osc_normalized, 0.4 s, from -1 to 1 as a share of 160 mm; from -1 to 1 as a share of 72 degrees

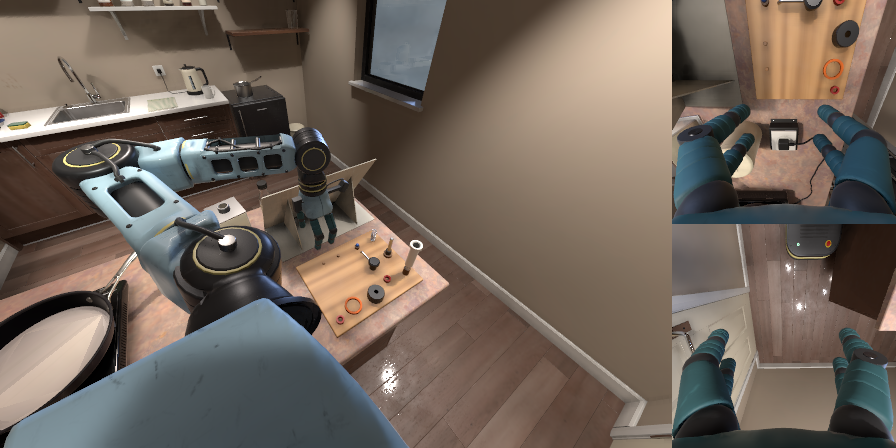R 484 -240 1284, 0 0 -100, 0 100 0, 112, tips 19 -66 131, 19 66 131, -19 66 131, -19 -66 131. L 261 432 1154, -1 1 -100, -1 -100 -1, 69, tips 19 43 131, 19 -43 131, -19 -42 131, -19 42 131. Base. Head 58 45. Camera 95 70 1575, 38 60 -71, 85 -53 0

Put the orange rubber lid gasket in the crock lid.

[0.000, 0.000, 0.000, 0.000, 0.000, 0.000, -1.00, 0.000, 0.000, 0.000, 0.000, 0.000, 0.000, 0.000, 0.000, 0.000, 0.000, 0.000, 0.000, 0.099, -0.339, -0.306, 0.000, -0.006, 0.007, -0.24, 0.000, 0.000, 0.000, 0.000, 0.000, 0.000, 0.000, 0.000, 0.000, 0.000, 0.000, 0.000, 0.000, 0.000, 0.000, 0.000, 0.000]
